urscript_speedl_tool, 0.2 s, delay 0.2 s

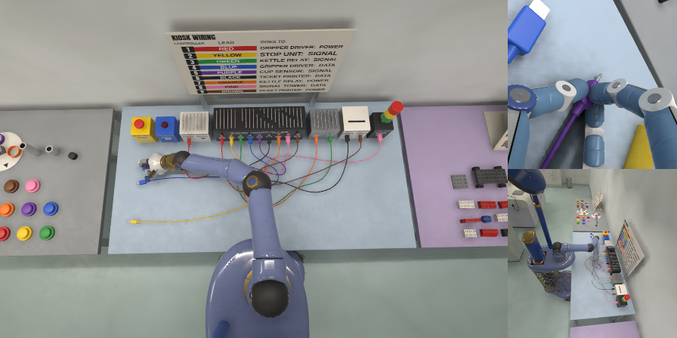R -473 1248 348, -80 59 9, -20 -40 89, 6, tips 0 -13 144, 5 3 141, -11 9 145. Base. Camera 1264, 0 97 26, 100 0 0

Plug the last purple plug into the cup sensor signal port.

speedl(in_tool([0.012, 0.007, -0.015, 0.00, 0.00, 0.00]), a=5)
rq_move(255)
set_thumb([0.000, -0.010, 0.003])
set_index([0.015, 0.012, 0.008])
set_middle([-0.010, 0.005, 0.001])
set_base([0.000, 0.000, 0.00])
